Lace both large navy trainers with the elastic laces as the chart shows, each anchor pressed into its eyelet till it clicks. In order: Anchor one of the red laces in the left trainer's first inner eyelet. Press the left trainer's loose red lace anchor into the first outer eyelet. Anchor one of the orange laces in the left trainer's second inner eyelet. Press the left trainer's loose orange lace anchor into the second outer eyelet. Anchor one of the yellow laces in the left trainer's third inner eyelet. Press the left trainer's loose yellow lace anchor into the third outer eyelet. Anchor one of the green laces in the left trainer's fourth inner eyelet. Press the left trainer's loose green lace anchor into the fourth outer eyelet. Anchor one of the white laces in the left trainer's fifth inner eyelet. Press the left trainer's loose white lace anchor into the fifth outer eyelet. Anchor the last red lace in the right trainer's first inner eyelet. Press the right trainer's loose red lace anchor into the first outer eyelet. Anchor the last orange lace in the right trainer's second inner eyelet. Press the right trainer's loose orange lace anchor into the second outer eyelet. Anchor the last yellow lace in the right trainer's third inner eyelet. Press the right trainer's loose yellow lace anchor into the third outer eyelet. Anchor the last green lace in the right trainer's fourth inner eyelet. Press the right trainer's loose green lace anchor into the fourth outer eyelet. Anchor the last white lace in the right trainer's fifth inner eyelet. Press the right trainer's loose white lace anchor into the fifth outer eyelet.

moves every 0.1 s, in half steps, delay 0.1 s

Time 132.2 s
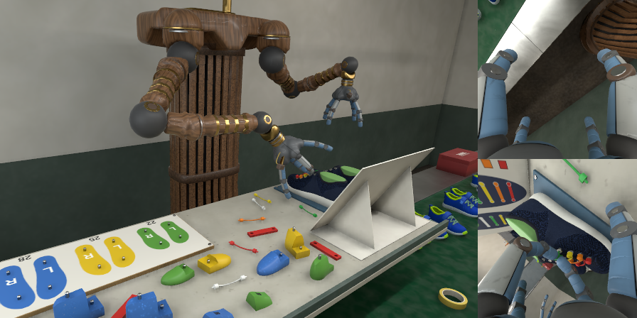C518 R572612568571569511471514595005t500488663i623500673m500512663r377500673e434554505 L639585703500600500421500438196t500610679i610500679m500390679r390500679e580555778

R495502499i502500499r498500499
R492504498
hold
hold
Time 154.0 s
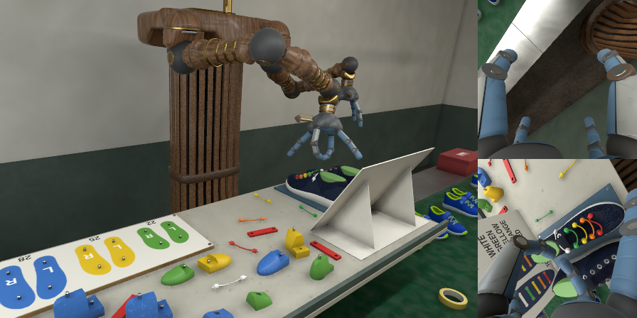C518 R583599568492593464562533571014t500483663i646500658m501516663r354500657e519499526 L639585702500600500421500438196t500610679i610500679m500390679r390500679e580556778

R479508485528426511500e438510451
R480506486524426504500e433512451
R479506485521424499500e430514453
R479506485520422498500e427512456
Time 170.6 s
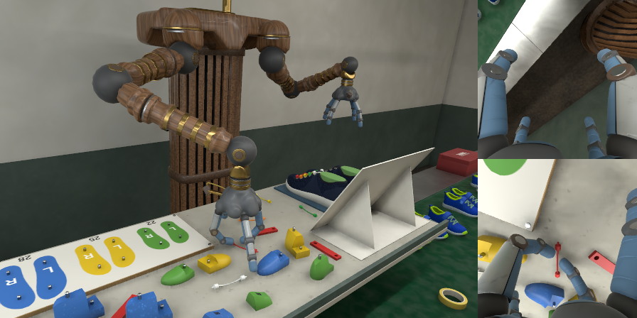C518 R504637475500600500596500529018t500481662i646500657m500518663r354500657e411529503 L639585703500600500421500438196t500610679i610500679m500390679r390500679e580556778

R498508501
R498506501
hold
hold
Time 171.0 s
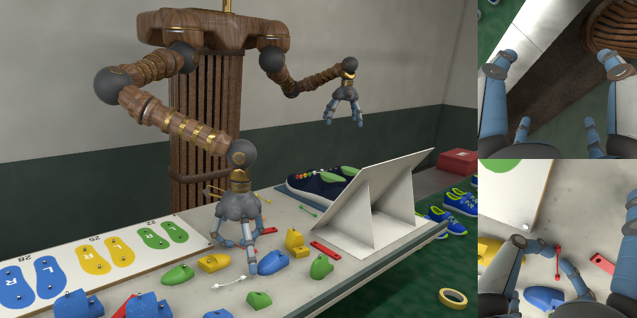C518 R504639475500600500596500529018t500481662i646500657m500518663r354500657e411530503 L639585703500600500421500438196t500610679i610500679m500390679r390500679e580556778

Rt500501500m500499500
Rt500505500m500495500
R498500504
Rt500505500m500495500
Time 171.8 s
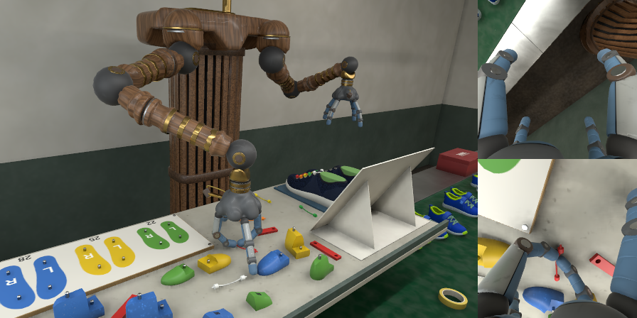C518 R504639475500600500596500529000t500490663i646500657m500510663r354500657e411530503 L639585703500600500421500438196t500610679i610500679m500390679r390500679e580556778

Rt500504500m500494501
Rt500505500m500493500
Rt500504500m500497499
Rt500503496i498500502m500494496r500500501
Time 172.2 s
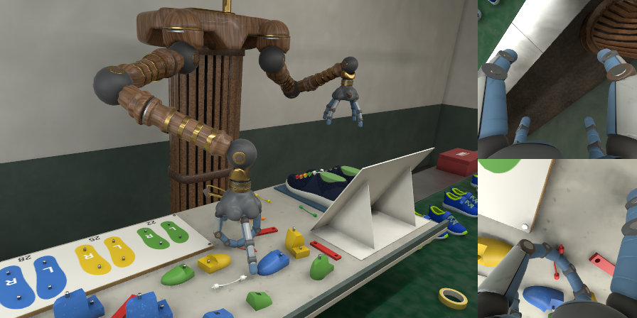C518 R504639475500600500596500529000t500493665i646500657m500507666r354500657e411530503 L639585703500600500421500438196t500610679i610500679m500390679r390500679e580555778

Rt500505494i494500505m500491494r503500503
Rt500505495i492500506r507500506
Ri492500506m500491495r507500506
Ri492500506r508500506
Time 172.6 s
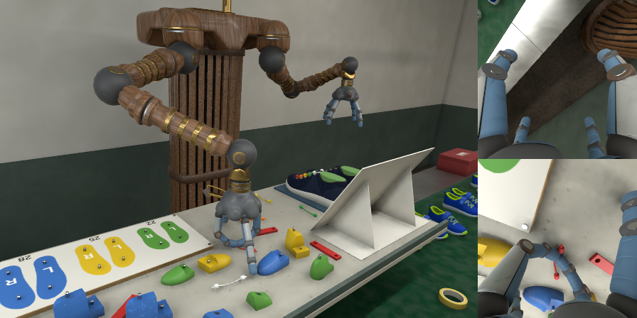C518 R504639475500600500596500529000t500492664i639500662m500506665r358500661e411530503 L639585703500600500421500438196t500610679i610500679m500390679r390500679e580556778

Ri493500505r508500506
Ri492500505r508500506
R496496500i492500505m500492495r508500505
R496490500t500505496r508500505
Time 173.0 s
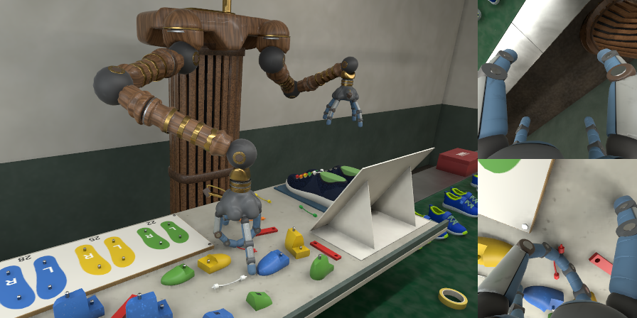C518 R504639475500600500596500529000t500492665i632500667m500506666r366500667e411530503 L639585703500600500421500438196t500610679i610500679m500390679r390500679e580556778

R497478499m500493496
R499462498e504476495
R501456495i500501500r500499500e500468496
R501458490i502500499r498500499
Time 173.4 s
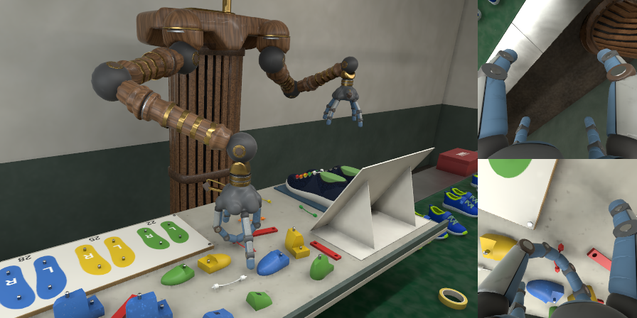C518 R504633475500600500596500529000t500491665i627500671m500506666r373500672e410527503 L639585702500600500421500438196t500610679i610500679m500390679r390500679e580555778

R500470493
Ri503500499r497500498
Rt500505496i502500499
Rm500494496
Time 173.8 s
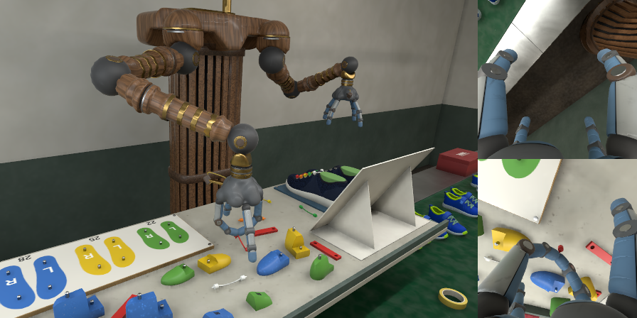C518 R504628474500600500596500529000t500491665i630500670m500506666r371500670e410523502 L639585703500600500421500438196t500610679i610500679m500390679r390500679e580556778

R498498501i501500499r499500499
hold
R499492498r499500499
R500482496
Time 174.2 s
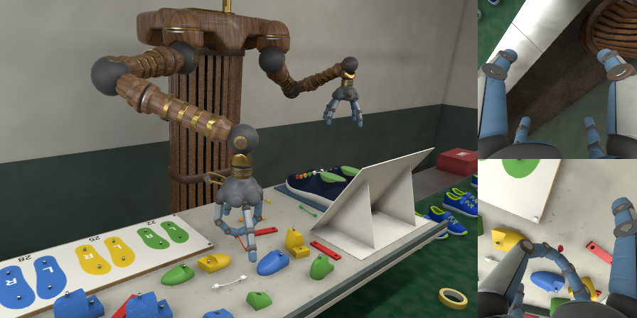C518 R504628473500600500596500529000t500491665i631500669m500506666r370500669e410523502 L639585703500600500421500438196t500610679i610500679m500390679r390500679e580556778

R505460501
R514436512e509464495
R523422530500498500500e509454495
R532420553e513458494
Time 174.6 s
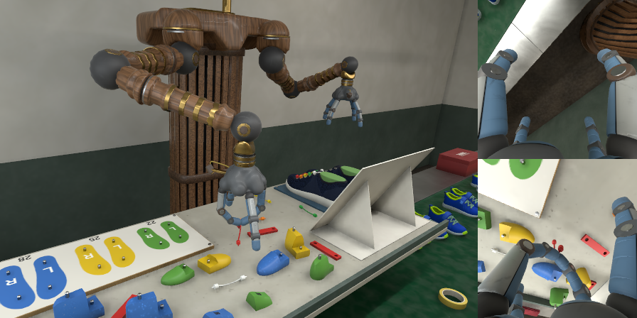C518 R507618475500600500596500529000t500491665i631500669m500506666r369500668e410518502 L639585702500600500421500438196t500610679i610500679m500390679r390500679e580556778

R540432574501494497500e513466494
R543450591499486494500e514476496
R544466600498480492500e520486495
R545478606499478491500e522496494
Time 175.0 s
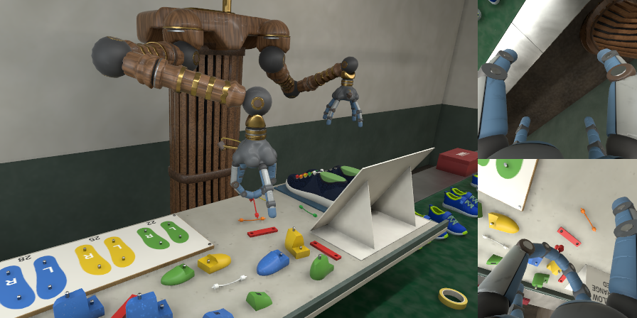C518 R516605492503600498593498536000t500491665i631500669m500506666r369500668e412510501 L639585703500600500421500438196t500610679i610500679m500390679r390500679e580555778

R546482608499476491500e528500492
R547486609498476489500e530508491
R547484609498476489500e539506491
R545482610498476489500e548502490
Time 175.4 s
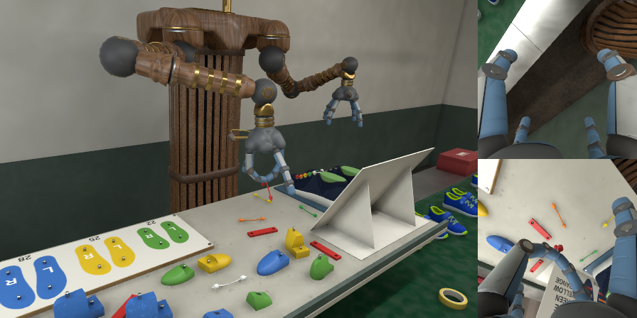C518 R527601515510599497585493552000t500491665i631500669m500506666r369500668e418510499 L639585703500600500421500438196t500610679i610500679m500390679r390500679e580556778

R545484610501476490500e552508490
R547482609500476488500e562512491
R547484609498476489500e572510492
R549486608498476489500e586510495
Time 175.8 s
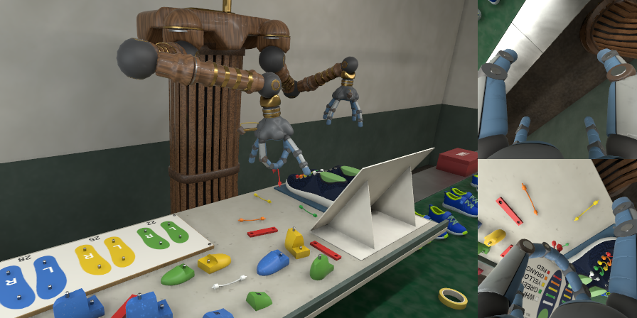C518 R538597539518598498574488566000t500491665i631500669m500506666r369500668e430510497 L639585703500600500421500438196t500610679i610500679m500390679r390500679e580555778

R555492602497476490500e596512496
R562498596496476489500e603518504
R569504591494476490500e609520507
R573506589494476490500e617518516
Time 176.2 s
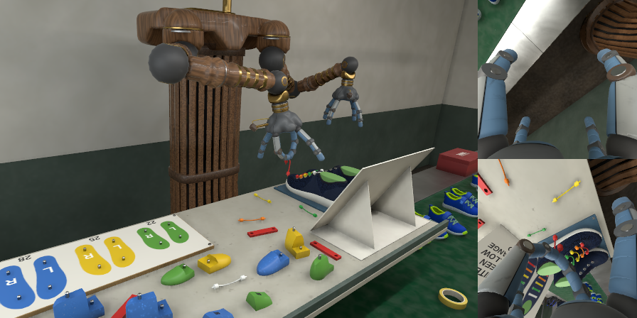C518 R552596561525597498559486579000t500491665i631500669m500506666r369500668e451513497 L639585703500600500421500438196t500610679i610500679m500390679r390500679e580555778

R574506588493478488500e617516523
R574506588493478488500e617516532
R576504587493478488500e613512537
R578506586493476488500e606512541
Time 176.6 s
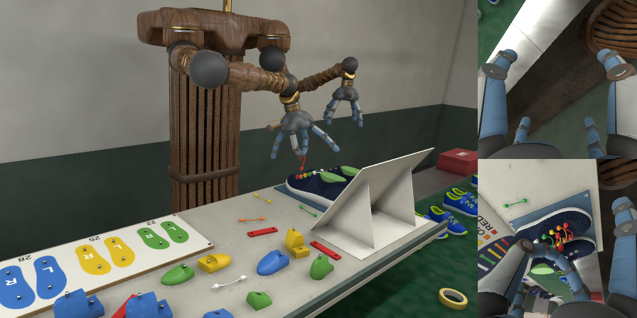C518 R569598581532595498544487589000t500491665i631500669m500506666r369500668e478516502 L639585703500600500421500438196t500610679i610500679m500390679r390500679e580555778

R577506585493476488500e604510549
R576508580493478488500e598514553
R577510570492480491500e588514552
R577512554493484492500e573508547
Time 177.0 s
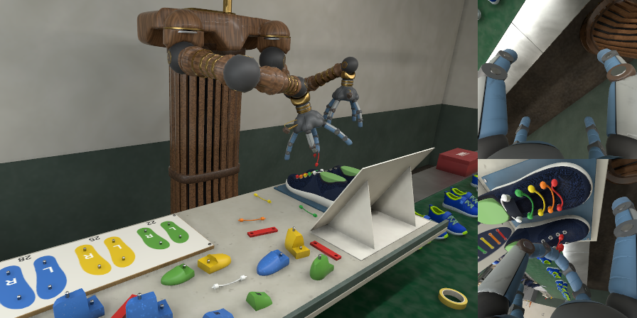C518 R585599597539592498529490595000t500491665i631500669m500506666r369500668e501518512 L639585703500600500421500438196t500610679i610500679m500390679r390500679e580556778

R567520534497488495500e555512541
R551528516498494497500
R529536501
R508542493501498497500
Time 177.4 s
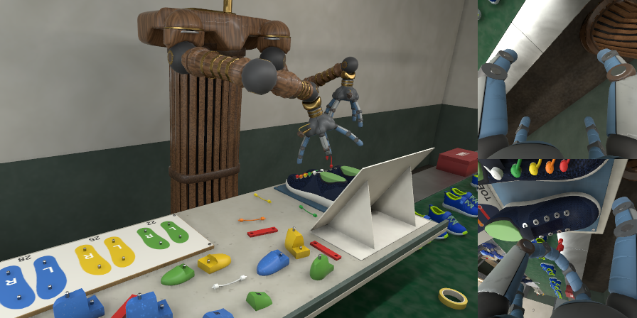C518 R601605606541591499520493598000t500491665i631500669m500506666r369500668e514520521 L639585703500600500421500438196t500610679i610500679m500390679r390500679e580556778

R489540490
R478532487
R471522487
R468512486e484502489
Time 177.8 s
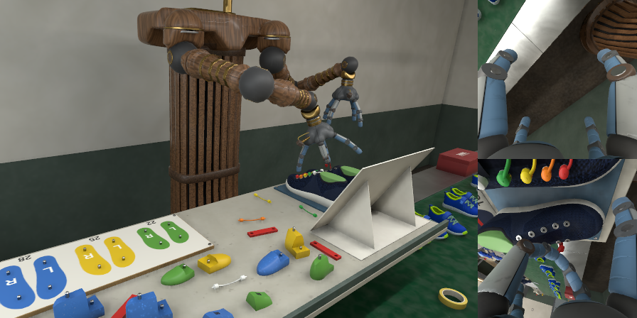C518 R599613604542591499519492598000t500491665i631500669m500506666r369500668e512526521 L639585703500600500421500438196t500610679i610500679m500390679r390500679e580556778

R467504485
R467502485
R471502487
R480500491
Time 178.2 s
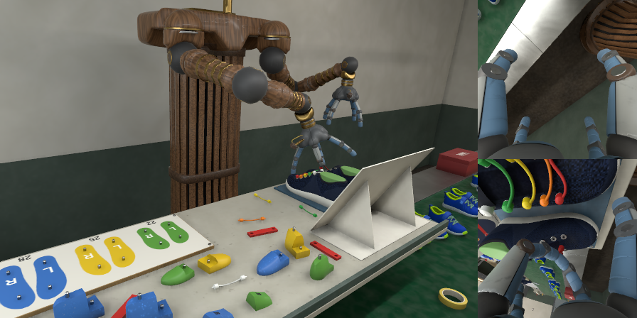C518 R593615601542591499519492598000t500491665i631500669m500506666r369500668e507527517 L639585703500600500421500438196t500610679i610500679m500390679r390500679e580556778

R488498496
hold
hold
hold
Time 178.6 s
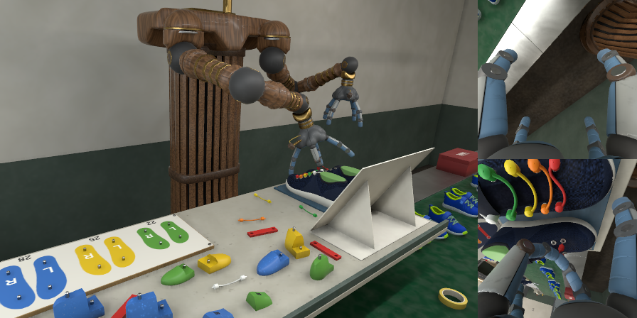C518 R591615600542591499519492598000t500491665i631500669m500506666r369500668e505527516 L639585703500600500421500438196t500610679i610500679m500390679r390500679e580556778

hold
hold
hold
R497502499
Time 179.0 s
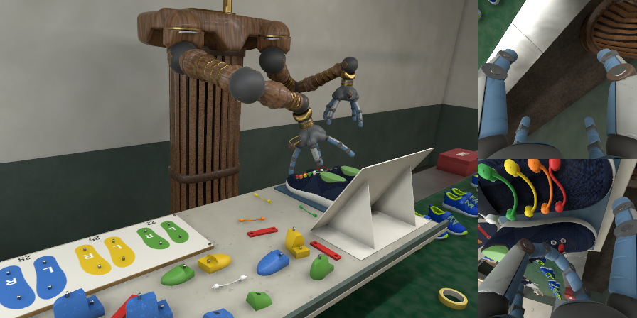C518 R591615600542591499519492598000t500491665i631500669m500506666r369500668e505527516 L639585703500600500421500438196t500610679i610500679m500390679r390500679e580556778

R497504499
R497506499
R497504499
R496504500
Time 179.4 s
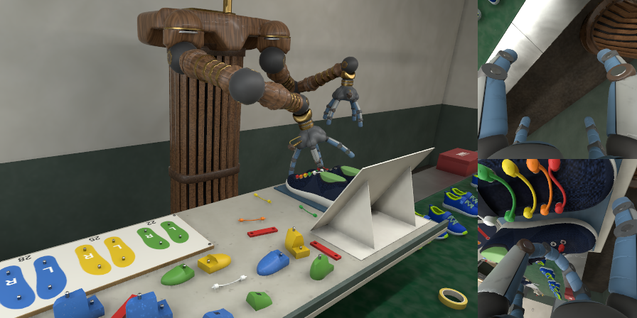C518 R591616599542591499519492598000t500491665i631500669m500506666r369500668e505527516 L639585703500600500421500438196t500610679i610500679m500390679r390500679e580556778

R496504500
R495502499
R492500498
R490500499
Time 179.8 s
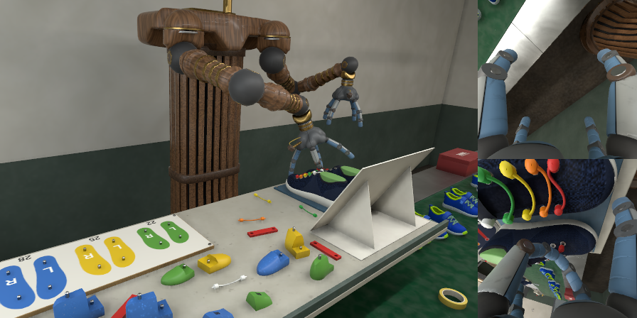C518 R591617599542591499519492598000t500491665i631500669m500506666r369500668e505528516 L639585703500600500421500438196t500610679i610500679m500390679r390500679e580556778

R491500501
R491500501
R490500499
R490500499
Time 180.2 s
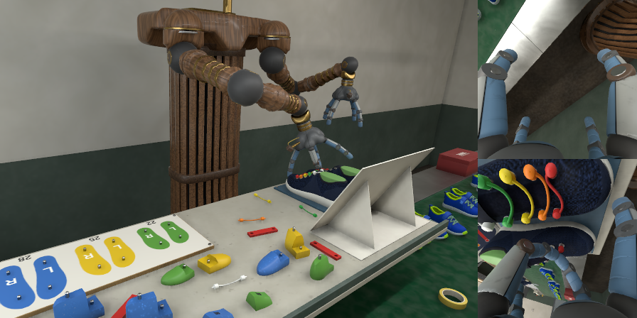C518 R590617599542591499519492598000t500491665i631500669m500506666r369500668e504528515 L639585703500600500421500438196t500610679i610500679m500390679r390500679e580556778

hold
R497498502
R501496502
hold
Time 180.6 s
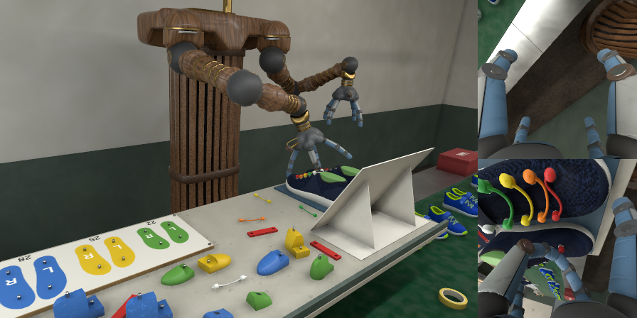C518 R589617599542591499519492598000t500491665i631500669m500506666r369500668e504529515 L639585703500600500421500438196t500610679i610500679m500390679r390500679e580556778

hold
R498498501
hold
hold
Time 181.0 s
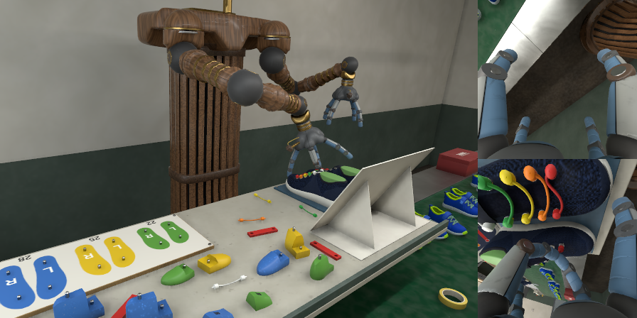C518 R590617599542591499519492598000t500491665i631500669m500506666r369500668e504528515 L639585703500600500421500438196t500610679i610500679m500390679r390500679e580556778

hold
R498502501
R498506501
R499508503
R499508503
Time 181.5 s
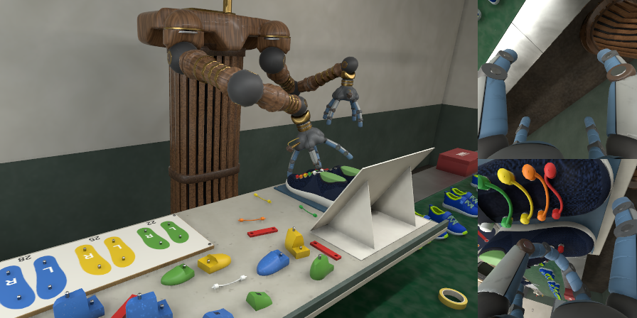C518 R590618599542591499519492598000t500491665i631500669m500506666r369500668e504529515 L639585703500600500421500438196t500610679i610500679m500390679r390500679e580556778

R500506500
R500508500
R500508500
R500510500
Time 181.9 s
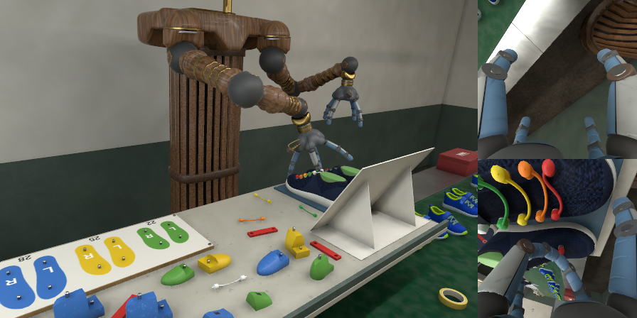C518 R590619600542591499519492598000t500491665i631500669m500506666r369500668e505530516 L639585703500600500421500438196t500610679i610500679m500390679r390500679e580556778

R500510500
R498510501e509498507
Re508496505
hold
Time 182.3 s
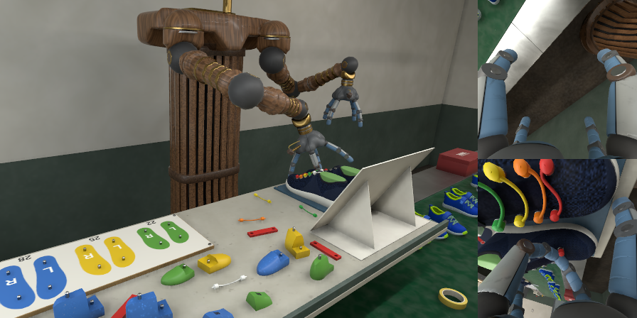C518 R591621600542591499519492598000t500492665i631500669m500506666r369500668e505530516 L639585703500600500421500438196t500610679i610500679m500390679r390500679e580556778

hold
hold
R497500502r499500500
R498496501t500502497i504500497m500497497r496500498
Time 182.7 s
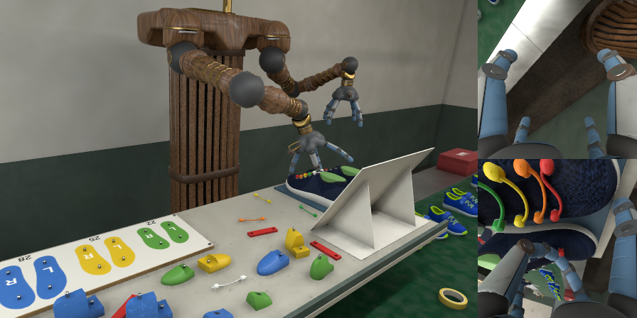C518 R591621600542591499519492598000t500492665i631500669m500506666r369500668e505530516 L639585703500600500421500438196t500610679i610500679m500390679r390500679e580556778

R497492502t500498498i510500493m500503497r490500493
R494486501t500495498i512500491m500508497r487500490
R491484501t500495499i510500492m500508498
R490486499i506500495
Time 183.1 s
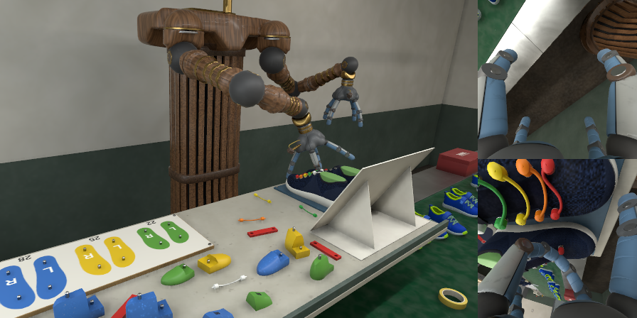C518 R591619600542591499519492598000t500489663i640500663m500508663r360500662e505529516 L639585703500600500421500438196t500610679i610500679m500390679r390500679e580556778

R486492499t500499500
R483496499
hold
hold
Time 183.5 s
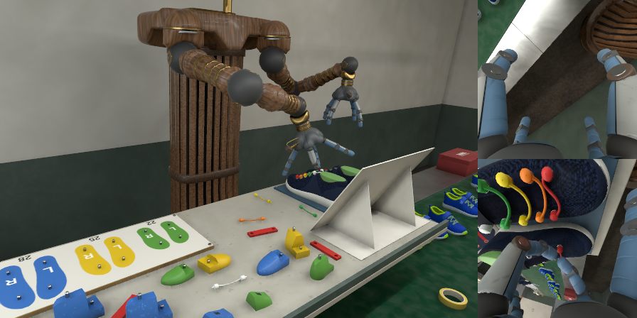C518 R589618600542591499519492598008t500486663i646500658m500514663r355500658e504528515 L639585703500600500421500438196t500610679i610500679m500390679r390500679e580556778

hold
hold
R494500501t500503500m500497500
R494502501t500505500m500495500
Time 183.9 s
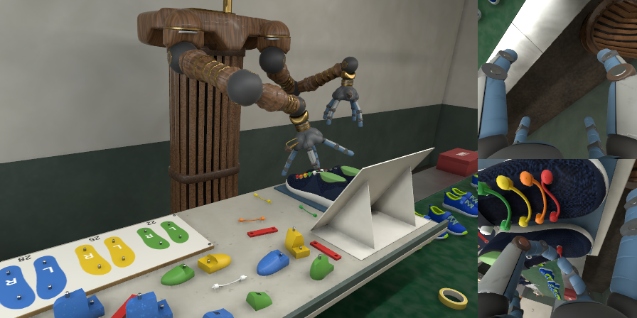C518 R588618600542591499519492598009t500486663i646500658m500514663r354500658e504528515 L639585703500600500421500438196t500610679i610500679m500390679r390500679e580556778

R494504501t500505500
R494504501t500505500m500495500
R494508501t500501499m500497498
R498510501t500506495i496500504m500490492r503500502
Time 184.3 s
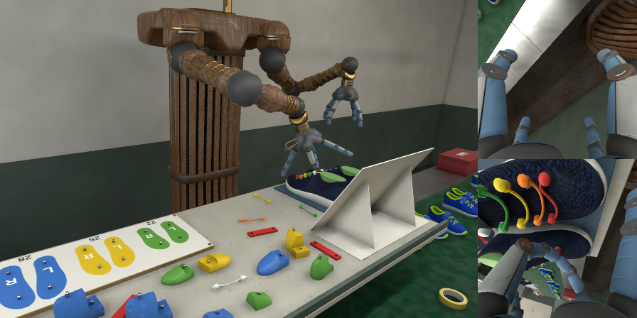C518 R588618600542591499519492598000t500492663i646500658m500509663r354500658e503529515 L639585703500600500421500438196t500610679i610500679m500390679r390500679e580556778

R500508500t500512490i492500506m500482485r506500505
R500506500t500515488i492500506m500478480r508500506
R500506500i492500506r508500506
R500508500i492500506r508500506
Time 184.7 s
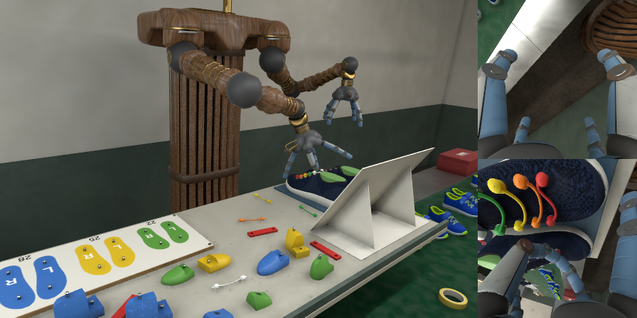C518 R588620600542591499519492598000t500494661i638500663m500507661r360500662e503530515 L639585703500600500421500438196t500610679i610500679m500390679r390500679e580556778

R502512499i492500505r508500505
R502512499i492500505r508500505
Ri492500505r508500505
Ri492500505r508500505
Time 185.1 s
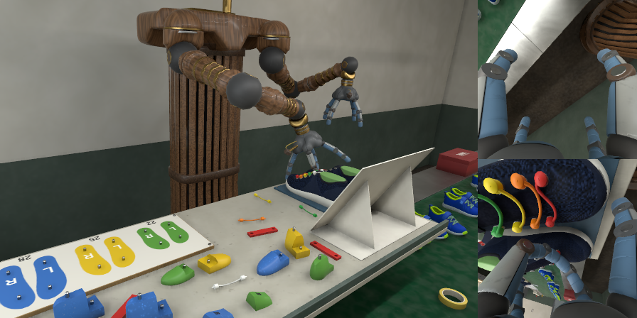C518 R588621600542591499519492598000t500494661i629500670m500507661r370500669e504531515 L639585703500600500421500438196t500610679i610500679m500390679r390500679e580556778

Ri491500505r509500505
Ri493500504r509500504
Ri495500502r507500503
Ri496500501
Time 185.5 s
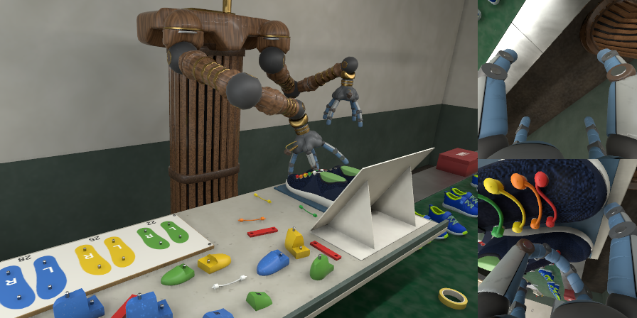C518 R588621600542591499519492598000t500494661i620500675m500507661r380500675e504531515 L639585703500600500421500438196t500610679i610500679m500390679r390500679e580556778

Ri498500500m500479482
R497502499t500508493i507500496m500485488r493500497
R494494501t500498499i520500489m500498497r483500491
R489474502500502500500t500491502i524500486m500508502r475500485
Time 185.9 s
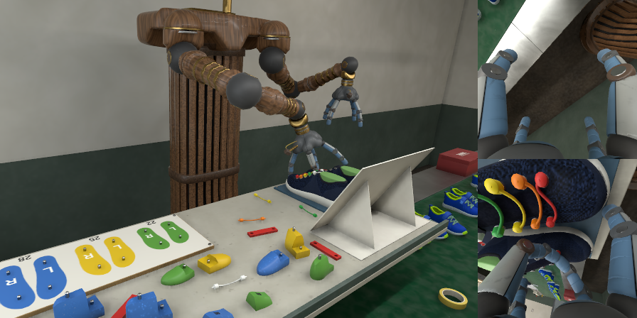C518 R588621600542591499519492598000t500493661i620500674m500507661r380500675e504531515 L639585703500600500421500438196t500610679i610500679m500390679r390500679e580556778

R485452502500506500500t500491502i521500486m500509502r481500487
R491440508504518502500i512500490r487500490e510474501
R501438513510532505500i506500495e524478513
R512452516514552512500
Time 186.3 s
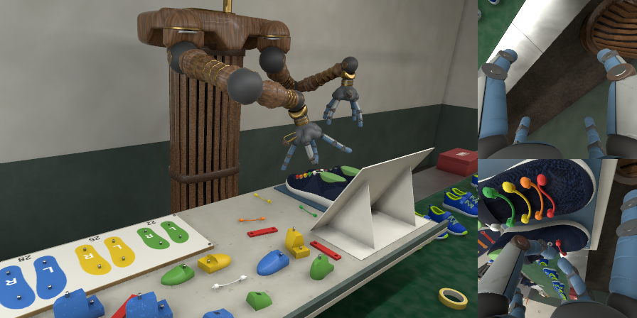C518 R586611601541591498528490595012t500484663i644500659m500515663r358500662e504527515 L639585703500600500421500438196t500610679i610500679m500390679r390500679e580556778

R519470516518568515500r497500497
R522482517519576516500e549530543
R519486516518578517500e550524545
R518492517514578515500r497500497e548524546
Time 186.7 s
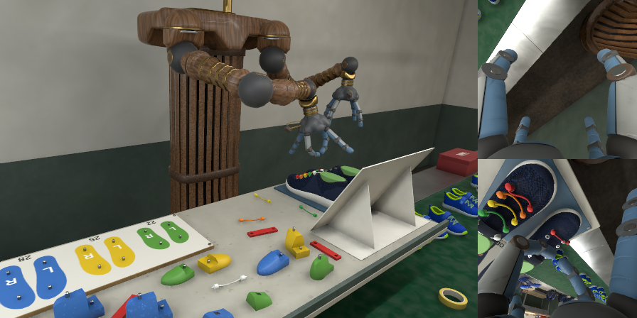C518 R591604604527596493573484566013t500484663i646500657m500516663r357500660e512530521 L639585703500600500421500438196t500610679i610500679m500390679r390500679e580555778

R515500517510578513500r496500496e546530549
R514508515504580511500e546528554
R514518515499580510500e548524557
R515522514496580509500e544528558
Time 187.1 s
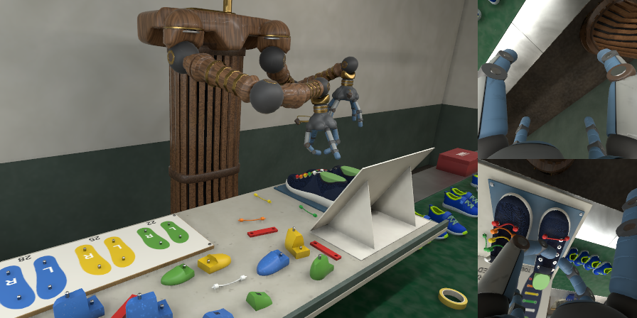C518 R594605607511599488599490511013t500484663i646500658m500516663r357500660e522536531 L639585703500600500421500438196t500610679i610500679m500390679r390500679e580555778

R514522512496580509500e541522557
R513522511496580509500e542492550
R512522512496578509500e537492546
R513524511498566508500e529510544
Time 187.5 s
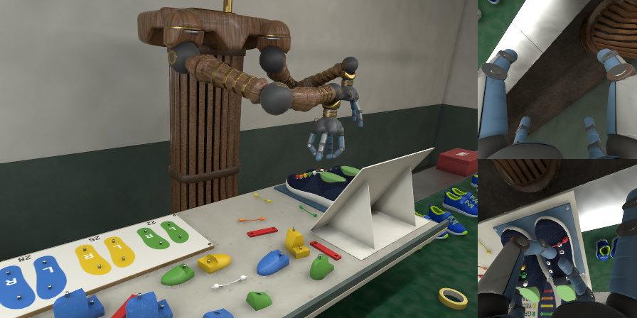C518 R597610609496599483591497459013t500484663i646500658m500516663r357500660e531539543 L639585703500600500421500438196t500610679i610500679m500390679r390500679e580555778

R512526512499550505500
R507524508499528503500
R503518505500510500500
R501508502
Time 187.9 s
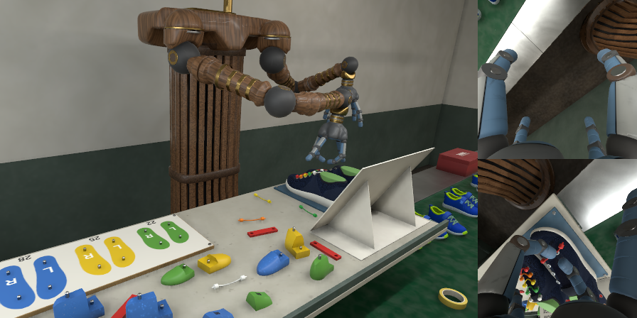C518 R600616612484598486568500427013t500484663i646500658m500516663r357500660e535542550 L639585703500600500421500438196t500610679i610500679m500390679r390500679e580555778

hold
hold
hold
R496500500501494497500
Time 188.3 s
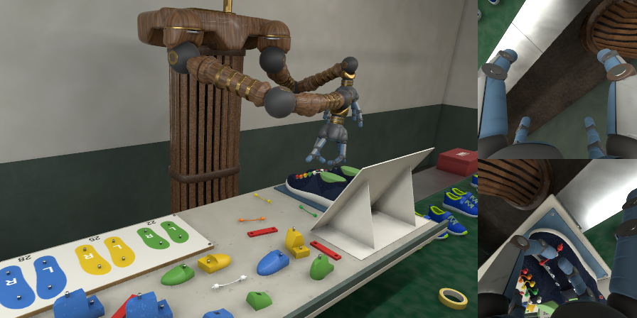C518 R600617612485598486568500427013t500484663i646500658m500516663r357500660e535543550 L639585703500600500421500438196t500610679i610500679m500390679r390500679e580555778

R496502500502488496500
R496504498504480495500
R495506496506472494500
R493506497505470492500
